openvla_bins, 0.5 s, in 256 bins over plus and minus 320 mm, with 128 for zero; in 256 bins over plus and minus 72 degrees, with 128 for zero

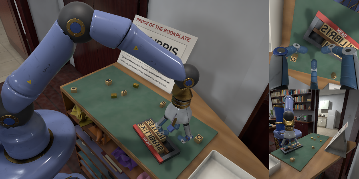R 145 164 729, -2 81 59, -56 -50 66, 40, tips 0 -28 133, 24 14 133, -24 14 132. Base. Camera 642, 4 -78 -62

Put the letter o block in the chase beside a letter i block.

167 131 134 119 122 114 71 128 128 128 128 128 128 128 128 128 128 128 128
